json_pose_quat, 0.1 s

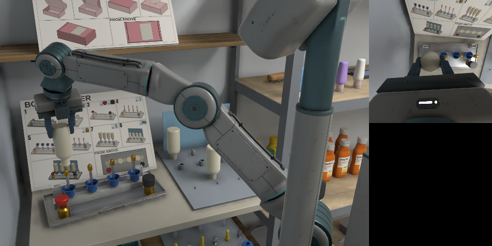R 490 507 249, 34 6 -94, 17 -98 0, 47. Base. Camera -456 497 633, 87 -33 -38, -35 -94 0
{"arm": {"position": [0.490, 0.507, 0.249], "rotation": [0.014, -0.981, -0.087, -0.174], "gripper": 0.047}, "base": [0.000, 0.000, 0.000]}

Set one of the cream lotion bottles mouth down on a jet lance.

{"arm": {"position": [0.491, 0.509, 0.242], "rotation": [0.015, -0.981, -0.087, -0.175], "gripper": 0.037}}
